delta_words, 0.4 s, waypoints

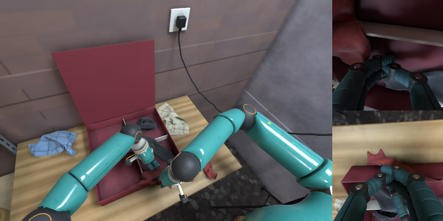R 58 628 202, -10 98 18, -90 -2 -43, 0, tips 0 6 140, 12 -3 144, -12 -3 144. L 7 684 279, 37 93 -6, -40 21 89, 0, tips 0 -3 141, 12 4 141, -12 2 143. Base. Camera 1447, 6 75 65, 100 -8 0

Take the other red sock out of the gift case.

R right 30 down 27 away 11 tipnear 4 ccw 1 tipleft 1 open 5t500480506i500517502m500516503 L left 1 up 5 tipaway 0t500479485i500516492m500517490 B499500500
